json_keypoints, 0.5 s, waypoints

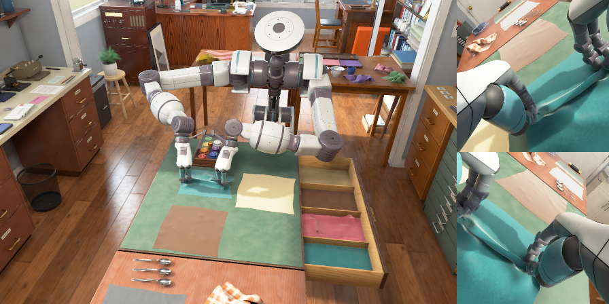R 687 -370 825, -1 0 -100, 99 12 -1, 0, tips 24 57 150, 33 73 154, 6 67 151. L 688 -202 825, -1 0 -100, -100 10 1, 0, tips 19 -57 149, 25 -69 154, 6 -63 152. Base. Camera 1984 13 1849, -83 -12 -55, -14 99 0
{"right": {"points": [689.1, -370.1, 944.5, 677.5, -371.2, 824.7, 697.4, -368.9, 824.4], "thumb": [23.6, 56.5, 149.6], "index": [33.4, 72.6, 154.3], "middle": [6.2, 66.6, 151.1]}, "left": {"points": [689.3, -201.4, 944.7, 678.2, -200.9, 824.8, 698.1, -202.9, 824.7], "thumb": [19.2, -57.3, 149.0], "index": [24.7, -68.9, 153.5], "middle": [5.9, -63.4, 151.7]}, "base": [0.0, 0.0, 0.000]}

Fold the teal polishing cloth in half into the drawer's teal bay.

{"right": {"points": [688.4, -370.2, 960.9, 676.8, -371.4, 841.1, 696.6, -369.1, 840.8], "thumb": [26.6, 83.7, 136.6], "index": [29.3, 48.9, 144.1], "middle": [6.8, 60.9, 149.1]}, "left": {"points": [689.3, -201.9, 962.4, 678.2, -201.3, 842.5, 698.1, -203.3, 842.4], "thumb": [21.5, -51.3, 153.0], "index": [29.9, -66.9, 154.5], "middle": [5.4, -63.5, 154.8]}, "base": [0.1, 0.2, 0.000]}
